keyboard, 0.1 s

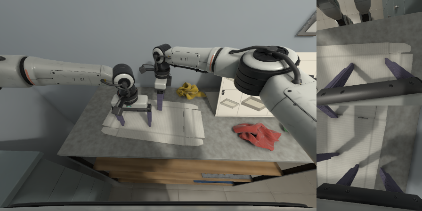R 15 439 412, -1 100 -5, 14 5 99, 80. L -106 448 284, 0 100 0, -100 0 4, 120. Base. Head 0 49. Camera 1357, 0 75 66, 100 0 0

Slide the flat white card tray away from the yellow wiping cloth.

R> f3 s1
